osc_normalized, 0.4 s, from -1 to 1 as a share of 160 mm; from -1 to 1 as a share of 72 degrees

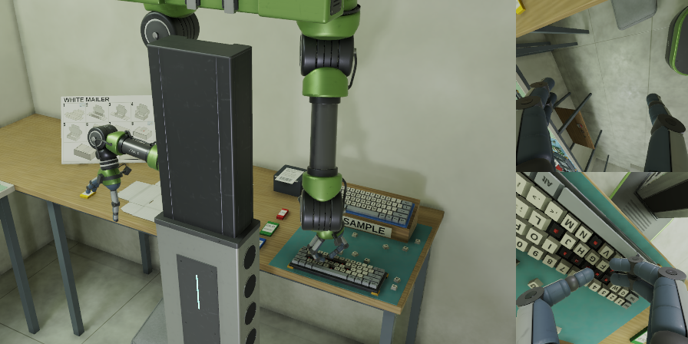R 284 -181 836, -6 5 -100, -71 70 7, 20, tips 0 -19 129, 12 18 131, -12 18 131. L 46 524 976, -4 36 -93, -27 -90 -33, 126, tips 0 75 145, 12 -74 147, -12 -74 147. Base. Camera -1126 -686 1933, 78 42 -47, 47 -88 0

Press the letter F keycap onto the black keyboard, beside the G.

[-0.064, 0.071, -0.024, 0.013, 0.016, 0.000, 0.69, 0.000, 0.000, 0.000, 0.000, 0.000, 0.000, 0.000, 0.000, 0.000, 0.000, 0.000, 0.000, 0.000, 0.000, 0.000, -1.00, 0.000, 0.000, 0.000, 0.000, 0.000, 0.000, 0.000, 0.000, 0.000, 0.000, 0.000, 0.000]
